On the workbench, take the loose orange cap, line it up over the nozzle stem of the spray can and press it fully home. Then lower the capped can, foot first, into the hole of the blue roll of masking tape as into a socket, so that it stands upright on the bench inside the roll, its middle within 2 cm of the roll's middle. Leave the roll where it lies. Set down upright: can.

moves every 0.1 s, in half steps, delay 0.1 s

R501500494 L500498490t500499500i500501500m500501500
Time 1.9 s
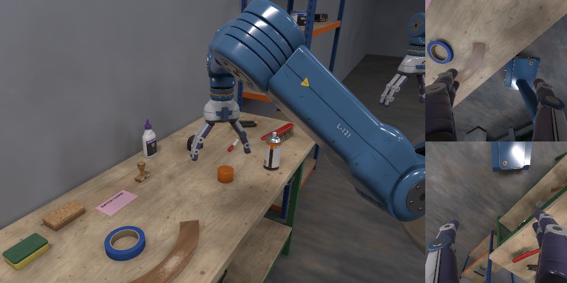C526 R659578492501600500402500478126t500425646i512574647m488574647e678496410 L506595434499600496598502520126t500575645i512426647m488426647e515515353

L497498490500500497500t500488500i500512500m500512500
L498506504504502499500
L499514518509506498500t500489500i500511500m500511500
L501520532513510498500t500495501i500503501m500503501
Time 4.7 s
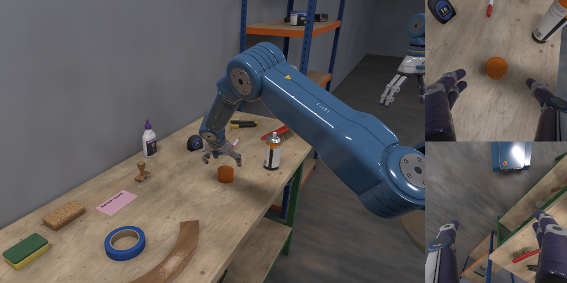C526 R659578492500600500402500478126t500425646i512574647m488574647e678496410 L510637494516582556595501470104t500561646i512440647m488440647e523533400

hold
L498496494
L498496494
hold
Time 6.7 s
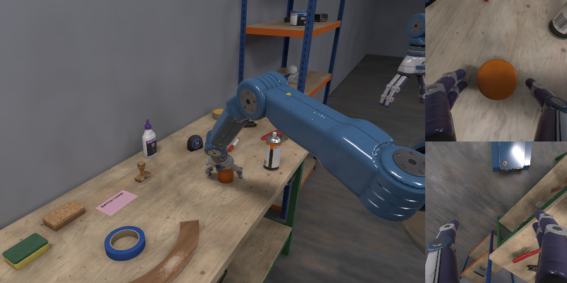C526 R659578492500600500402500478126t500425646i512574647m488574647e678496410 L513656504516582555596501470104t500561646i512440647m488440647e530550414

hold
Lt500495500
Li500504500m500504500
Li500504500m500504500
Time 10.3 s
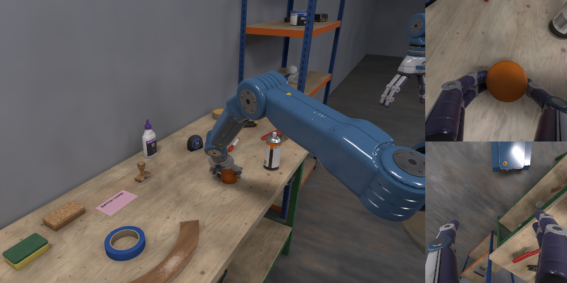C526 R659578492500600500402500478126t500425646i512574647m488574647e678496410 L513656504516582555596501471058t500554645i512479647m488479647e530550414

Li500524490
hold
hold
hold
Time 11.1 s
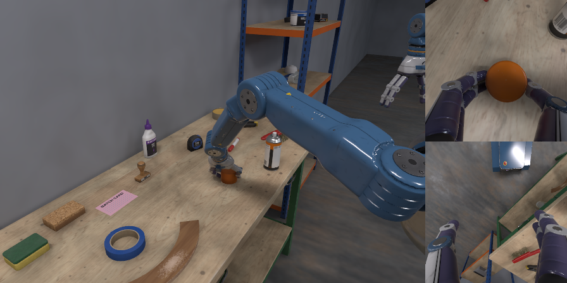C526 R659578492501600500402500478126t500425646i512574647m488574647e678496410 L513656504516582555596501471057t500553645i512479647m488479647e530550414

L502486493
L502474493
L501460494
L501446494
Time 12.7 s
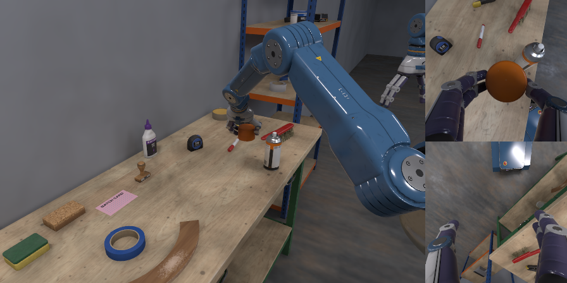C526 R659578492501600500402500478126t500425646i512574647m488574647e678496410 L530613512515582555596502471057t500553645i512479647m488479647e541523408

L555482523
L547490519
L534494512
L521496504
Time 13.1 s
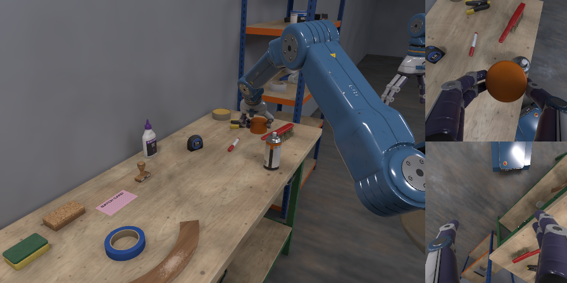C526 R659578492501600500402500478126t500425646i512574647m488574647e678496410 L541610518515582555596502471057t500553645i512479647m488479647e551521412

L512496499
hold
L501498494
hold
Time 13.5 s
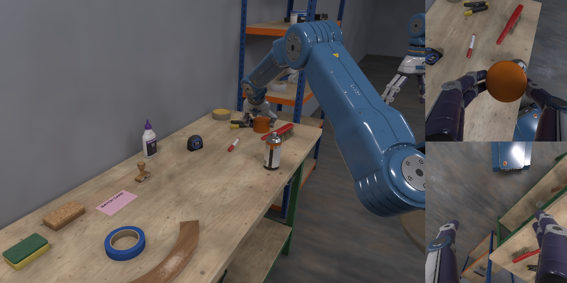C526 R659578492501600500402500478126t500425646i512574647m488574647e678496410 L543609519516582555596502471057t500553645i512479647m488479647e553521413

L502498496
L506498498
L513498500
L521498504
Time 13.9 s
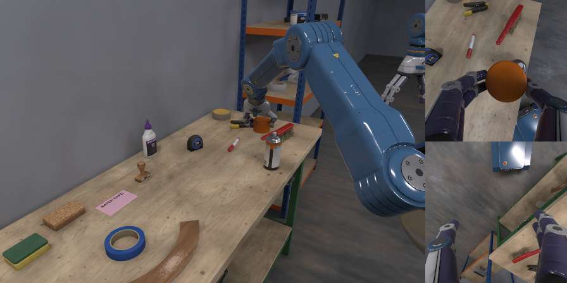C526 R659578492501600500402500478126t500425646i512574647m488574647e678496410 L544610520516582555596501471057t500553645i512479647m488479647e554522413

L527500509
L532502513
L538502514
L539504515
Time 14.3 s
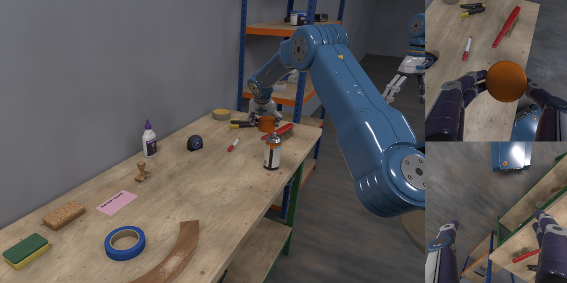C526 R659578492500600500402500478126t500425646i512574647m488574647e678496410 L550610523515582555596502471057t500553645i512479647m488479647e557523415

L538508514
L533510510502502499500
L526512505
L517512500
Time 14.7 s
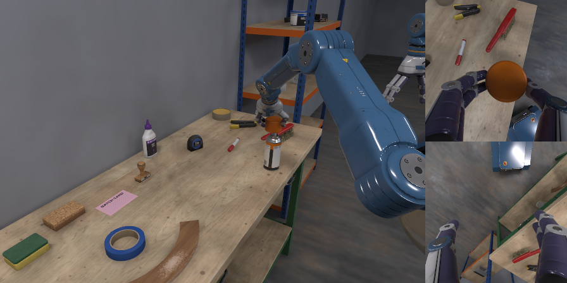C526 R659578492500600500402500478126t500425646i512574647m488574647e678496410 L557612528516582555595502470057t500553645i512479647m488479647e563526418

L509512496
hold
hold
hold
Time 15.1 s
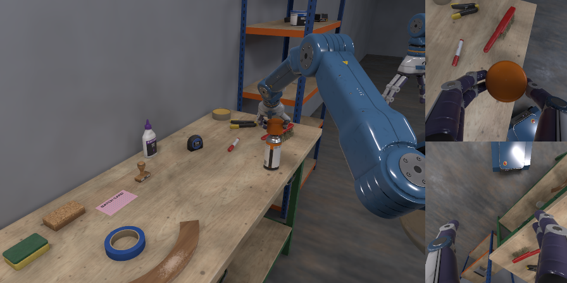C526 R659578492501600500402500478126t500425646i512574647m488574647e678496410 L558615528516582555595502470057t500553645i512479647m488479647e564528420

hold
L502498493
L504502492
L506506491
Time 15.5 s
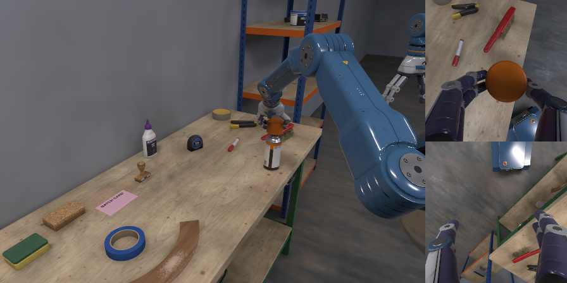C526 R659578492500600500402500478126t500425646i512574647m488574647e678496410 L558615528516582555595502470057t500553645i512479647m488479647e564528420

L506506491i500525490m500524490
L504506492
L502506493
L502506493
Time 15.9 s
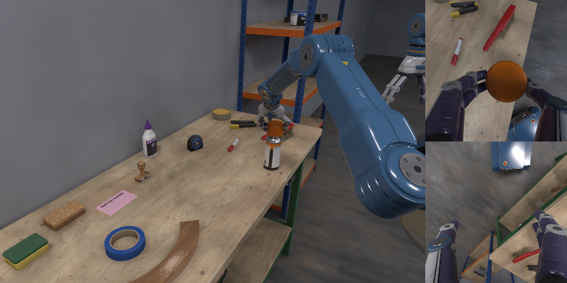C526 R659578492500600500402500478126t500425646i512574647m488574647e678496410 L559617528516582555595502470057t500554645i512479647m488479647e564529420

L502506493
L504506492
L504506492
L505508494
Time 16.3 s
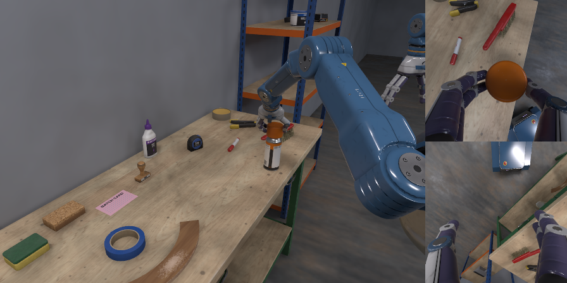C526 R659578492500600500402500478126t500425646i512574647m488574647e678496410 L559618528516582555595501470057t500554645i512479647m488479647e564530421

L505508494
L502506493
L502506493
L504506492
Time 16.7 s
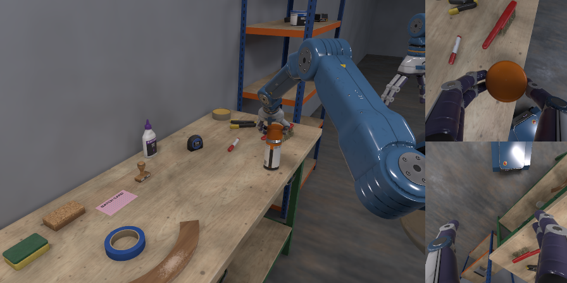C526 R659578492500600500402500478126t500425646i512574647m488574647e678496410 L559621528516582555595502470057t500554645i512479647m488479647e564531421

L504504492
L504504492
L504502492
L504502492
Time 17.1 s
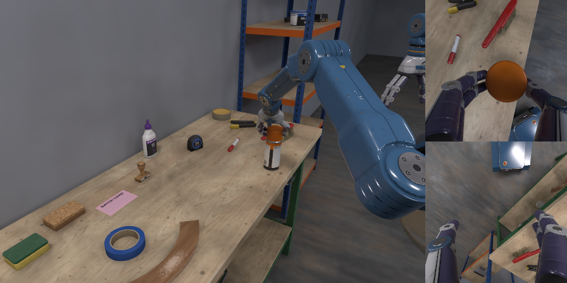C526 R659578492500600500402500478126t500425646i512574647m488574647e678496410 L559622528516582555595502470057t500554645i512479647m488479647e563532422

L504502492
hold
L504502492
hold
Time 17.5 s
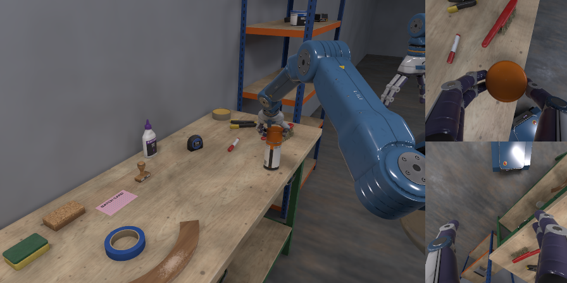C526 R659578492501600500402500478126t500425646i512574647m488574647e678496410 L559623528516582555595502470057t500554645i512479647m488479647e563532422

L505504494
R502500496 L504498492
hold
L504498495
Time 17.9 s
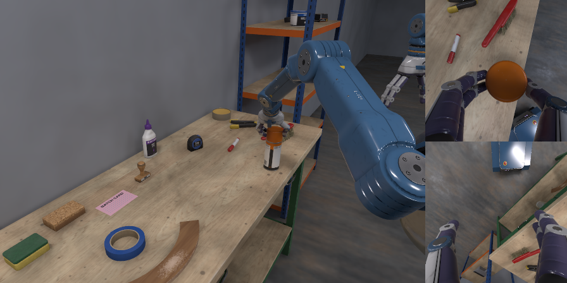C526 R659579492501600500402500478126t500425646i512574647m488574647e678496410 L559623528516582555595502470057t500554645i512479647m488480647e564532422

hold
R501498494 L504498492
hold
L505502494
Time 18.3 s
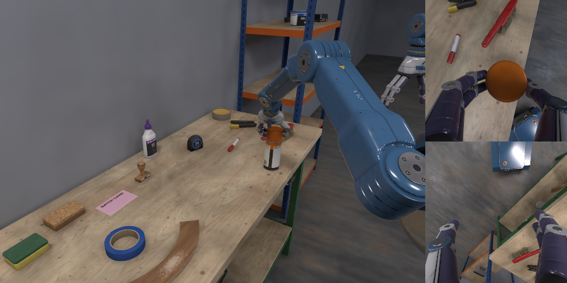C526 R659579492500600500402500478126t500425646i512574647m488574647e678496410 L559623528516582555595502470057t500554645i512479647m488480647e563532422

L505506494
L504512492
L504516492
L505518494
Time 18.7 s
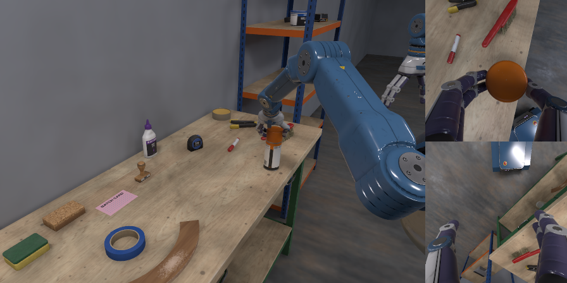C526 R659578491500600500402500478126t500425646i512574647m488574647e678496410 L559623528516581556596502471057t500554645i512479647m488480647e563532422

L505518494
L505520494
L505522494
Lt500468497i500521492m500521492
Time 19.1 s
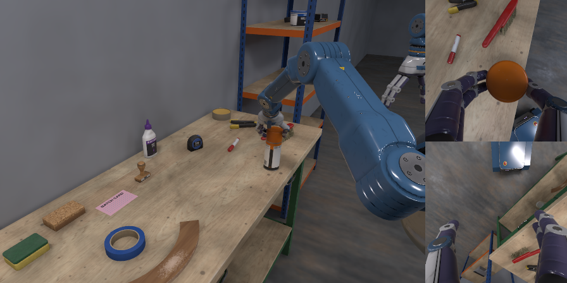C526 R659578491500600500402500478126t500425646i512574647m488574647e678496410 L559624528516581556596502470057t500554645i512480647m488480646e563533422

L505524494
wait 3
L505526494
hold
hold
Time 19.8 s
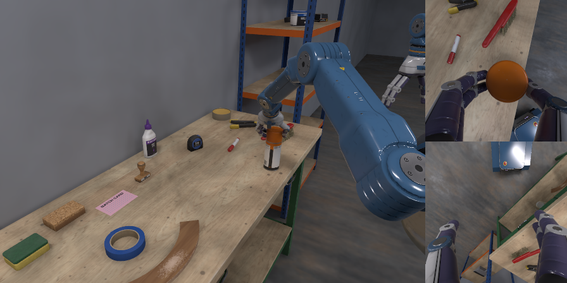C526 R659578491500600500402500478126t500425646i512574647m488574647e678496410 L559624528516581557596502470057t500554645i512479647m488480646e563533422

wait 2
L505522494
L504520492
L505516494
L505514494
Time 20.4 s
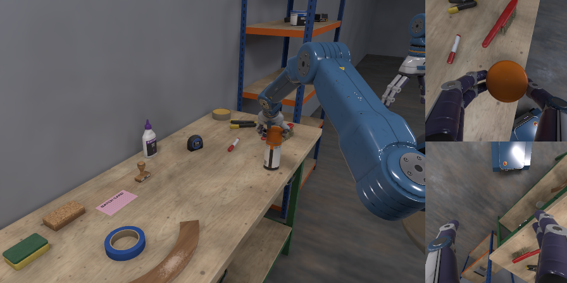C526 R659578491500600500402500478126t500425646i512574647m488574647e678496410 L559624528516581556596502470057t500554645i512479647m488480646e563533422

L504510492
L504508492
L505506494
L504502492
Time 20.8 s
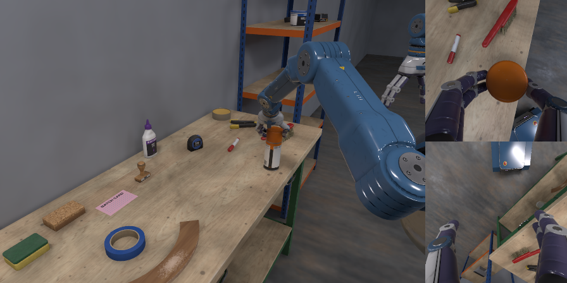C526 R659579492500600500402500478126t500425646i512574647m488574647e678496410 L559624528516581556595502470057t500554645i512479647m488480646e563533422

L504500492
L505498494499500498500
L507494492
L504492492
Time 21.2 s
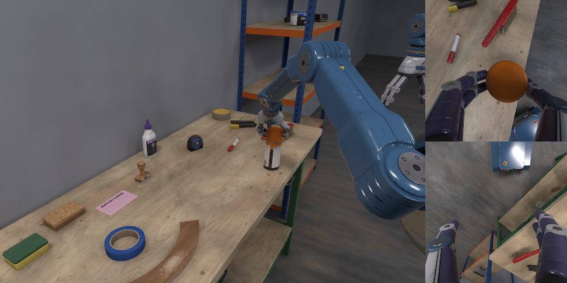C526 R659579492501600500402500478126t500425646i512574647m488574647e678496410 L559624528515582555596502471057t500554645i512479647m488480646e564532422

hold
hold
L504494492
hold
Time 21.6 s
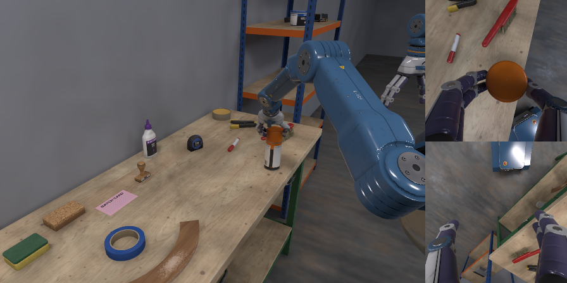C526 R659579492501600500402500478126t500425646i512574647m488574647e678496410 L559623528516582555596502471058t500554645i512479647m488480646e564532422

hold
L504492492
L504490492
L500486490
L494484485
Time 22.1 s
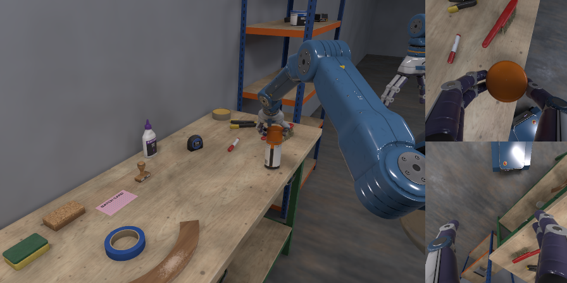C526 R659579492501600500402500478126t500425646i512574647m488574647e678496410 L559622528516582555596502471058t500554645i512479647m488480646e564532422

L486480481
L480476480
L473474475
L468476471
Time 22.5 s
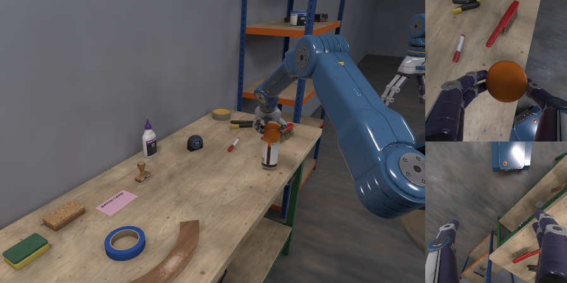C526 R659579492500600500402500478126t500425646i512574647m488574647e678496410 L555619526516582555596502471057t500554645i512479647m488480646e561529420

L459474469
L453478465
L448480461
L442482456
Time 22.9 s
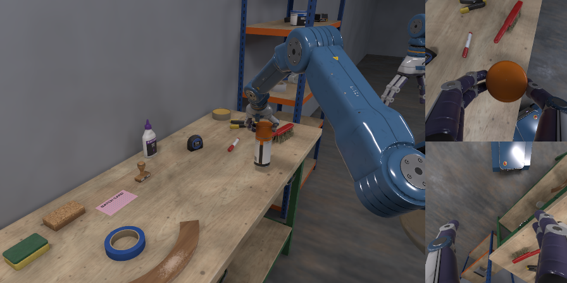C526 R659579492500600500402500478126t500425646i512574647m488574647e678496410 L545614520516582555595501470057t500554645i512479647m488480646e555524415

L437486453
L430488447
L430492447
L427494447
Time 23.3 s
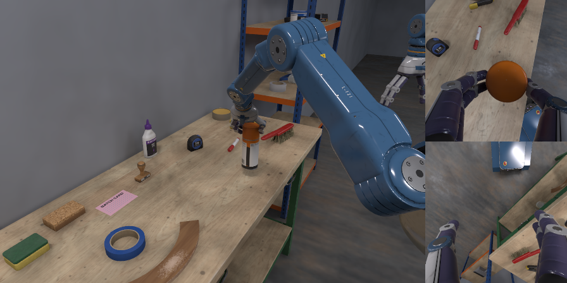C526 R659579492500600500402500478126t500425646i512574647m488574647e678496410 L531612510517582555595501470057t500554645i512479647m488480646e544521407

L428496444498502501500
L428494441
L427496440
L430496440
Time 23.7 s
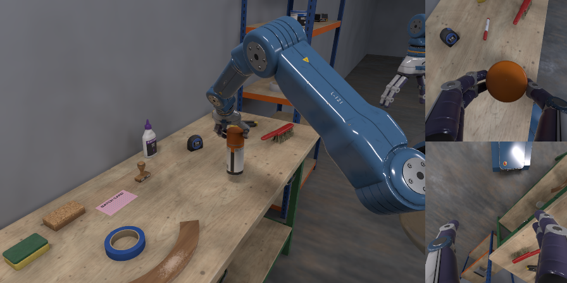C526 R659579492500600500402500478126t500425646i512574647m488574647e678496410 L515612499517581555595501469057t500554645i512479647m488480646e530521397

L429496439
L429494436
L432496436
L431494435
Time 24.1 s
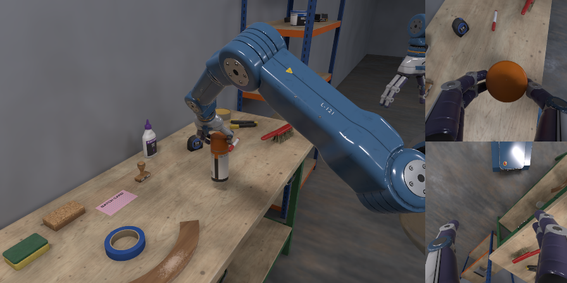C526 R659579492500600500402500478126t500425646i512574647m488574647e678496410 L500612488518581556595501468057t500554645i512479647m488480646e518523386

L433494431
L436494428497498500500
L437494427497500500500
L437492427
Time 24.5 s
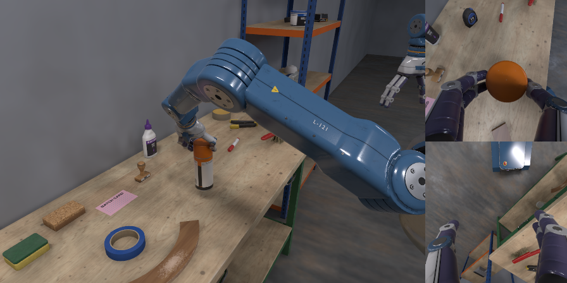C526 R659579492500600500402500478126t500425646i512574647m488574647e678496410 L486613475518581556595501468057t500554645i512479647m488480646e509529372

L439492426
L440490425
L442490423
L442490421497500500500
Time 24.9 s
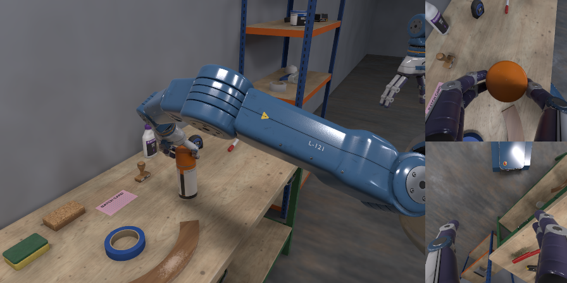C526 R659579492500600500402500478126t500425646i512574647m488574647e678496410 L473612463518581555595501468057t500554645i512479647m488480646e502537360

L447490420
L452488423
L455488424
L459488426
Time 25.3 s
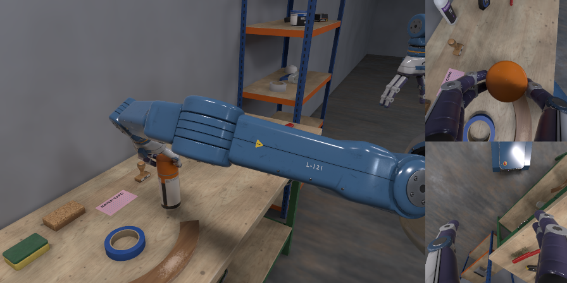C526 R659579492501600500402500478126t500425646i512574647m488574647e678496410 L460613450519582555594501467057t500554645i512479647m488480646e498546351

L466488428499500498500
L470488430
L472488433
L476490435498500501500
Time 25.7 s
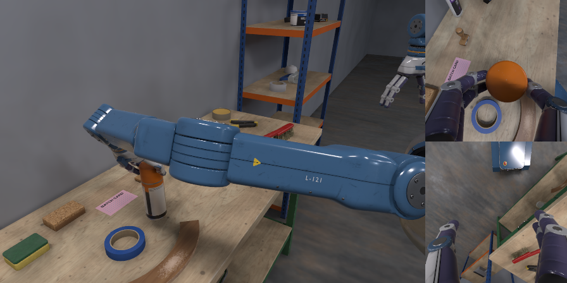C526 R659579492501600500402500478126t500425646i512574647m488574647e678496410 L450613439520581555594500467057t500554645i512479647m488480646e497552347

L480488437
L483488440
L486488445500500500500
L489490448
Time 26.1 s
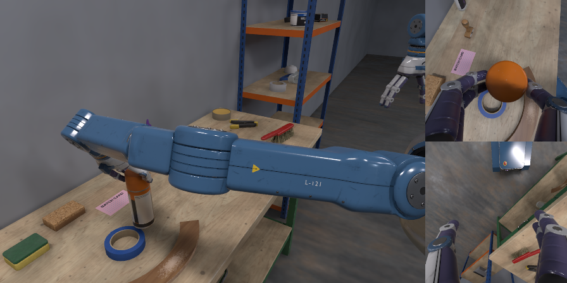C526 R659579492501600500402500478126t500425646i512574647m488574647e678496410 L443612430519582554594500467057t500554645i512479647m488480646e496554346

L492490453
L495490456
L498492461
L501492464
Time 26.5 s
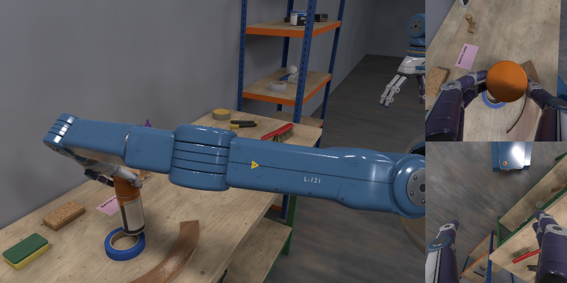C526 R659579492501600500402500478126t500425646i512574647m488574647e678496410 L437612423520582554594500466057t500554645i512479647m488480646e496554347

L503492468
L505492471
L508492474
L510490477
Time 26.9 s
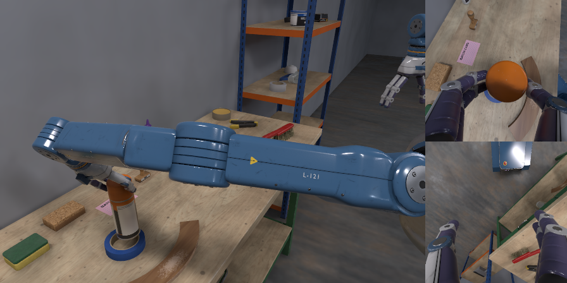C526 R659579492501600500402500478126t500425646i512574647m488574647e678496410 L434612419520582554594500466057t500554645i512479647m488480646e496555349

L513490480
L514492485
L515492486
hold
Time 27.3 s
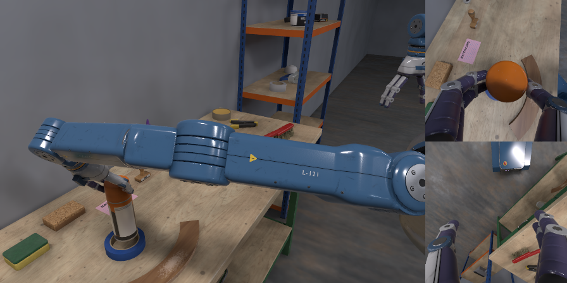C526 R659579492501600500402500478126t500425646i512574647m488574647e678496410 L433612418520582554594500466057t500554645i512479647m488480646e496555350

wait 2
L518492487
L518496487501500502500
L516498485
L518500484501500502500
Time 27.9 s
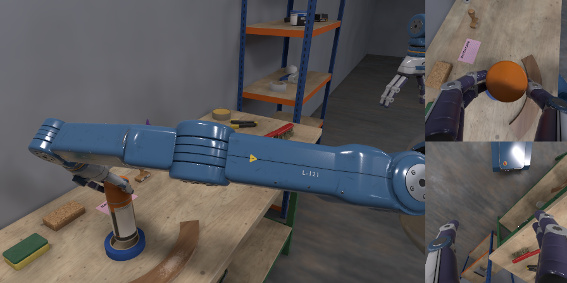C526 R659579492501600500402500478126t500425646i512574647m488574647e678496410 L433613418519582554594500466057t500554645i512479647m488480646e496555350

L518500484
L518498484501500502500
L518500484
L518500487
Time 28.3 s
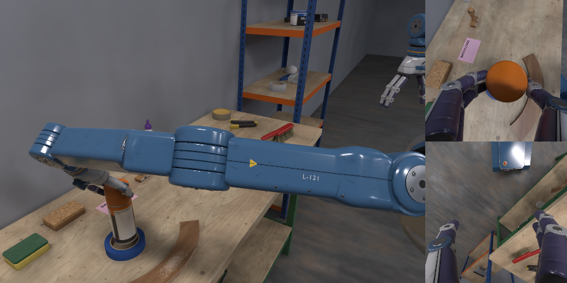C526 R659579492501600500402500478126t500425646i512574647m488574647e678496410 L433615417519581555594501466057t500554645i512479647m488480646e496556348

L519500488
L519498488
L518498487
L518500487
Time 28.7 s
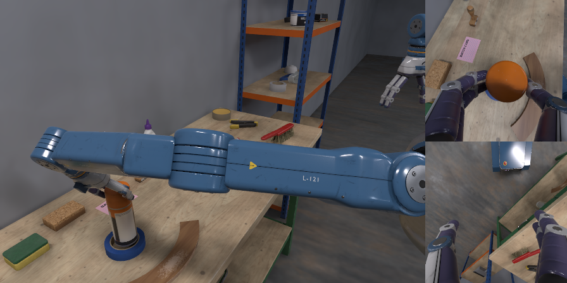C526 R659579492501600500402500478126t500425646i512574647m488574647e678496410 L433617417519581555594501466057t500554645i512479647m488480646e496557348

L518500487
L516498488
L516498488
L518498487
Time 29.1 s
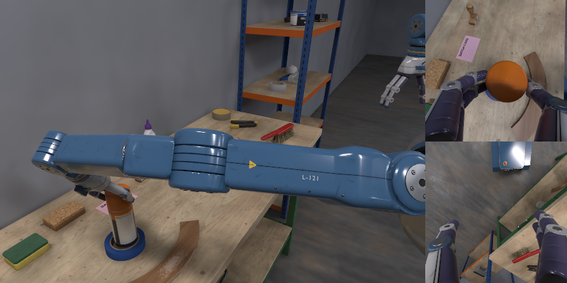C526 R659579492501600500402500478126t500425646i512574647m488574647e678496410 L433619417519581555594501466057t500554645i512479647m488480646e496557349

L518500487
L518500487
L518498487
L518498487
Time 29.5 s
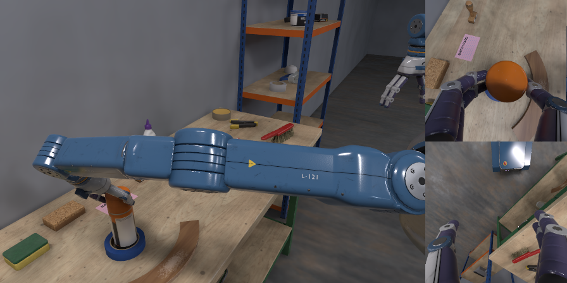C526 R659579492501600500402500478126t500425646i512574647m488574647e678496410 L433621417519582555594501466057t500554645i512479647m488480646e496558349

L516498488
L516496488
L517494490
L519494488
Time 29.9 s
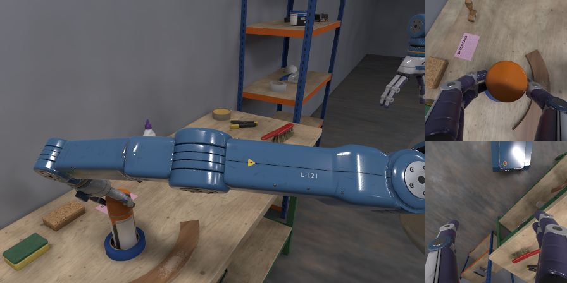C526 R659579492501600500402500478126t500425646i512574647m488574647e678496410 L433622417519581555594501466057t500554645i512479647m488480646e495558350

L518494487
L515494486
L516494488
R501500494 L517490490
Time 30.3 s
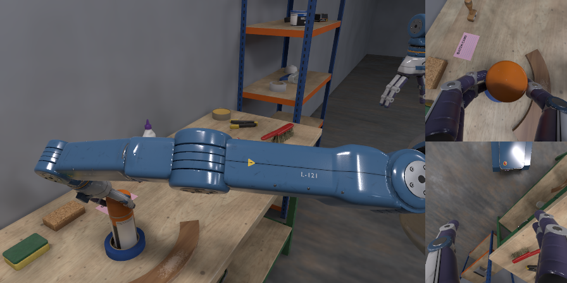C526 R659579492501600500402500478126t500425646i512574647m488574647e678496410 L433623417519581555594501466057t500554645i512479647m488480646e495558350

hold
hold
hold
L516490488
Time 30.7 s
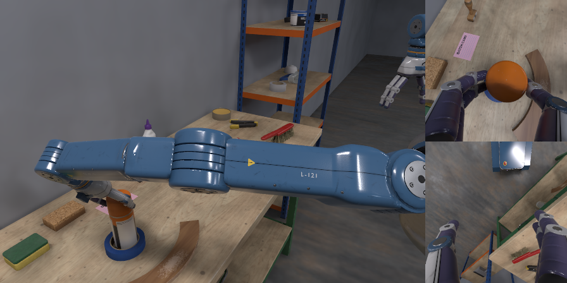C526 R659579492501600500402500478126t500425646i512574647m488574647e677496410 L433623417519581555594501466058t500554645i512479647m488480646e495558350

hold
R502498496 Lt500488501i500504498m500504498
Lt500500503i500484502m500484502
Lt500494504i500482503m500482503
Lt500490504i500482502m500482502
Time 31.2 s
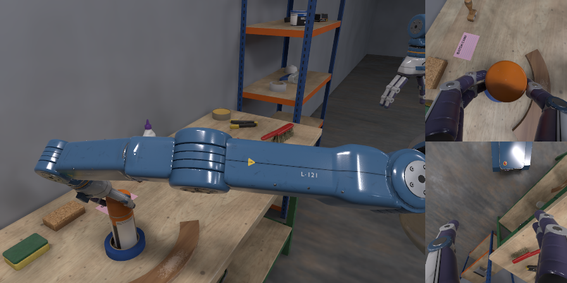C526 R659579492501600500402500478126t500425646i512574647m488574647e678496410 L433623417519581555594501466060t500554645i512476647m488477647e495558350

L514494489500500503500t500493504i500481501m500481501
Lt500499502i500481499m500481499
Lt500509500i500483499m500484499
Lt500521496i500487499m500488500
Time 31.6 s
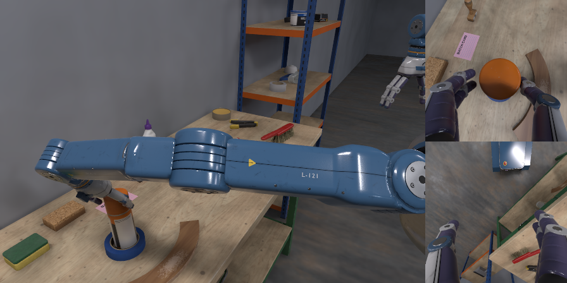C526 R659579492500600500402500478126t500425646i512574647m488574647e678496410 L433623417518582555594502466078t500548650i512453650m488454649e495558350

Lt500524494i500491499m500492500
Lt500523492i500493499m500493500
Lt500520492i500493500m500493500
Lt500505499i500494499m500493499
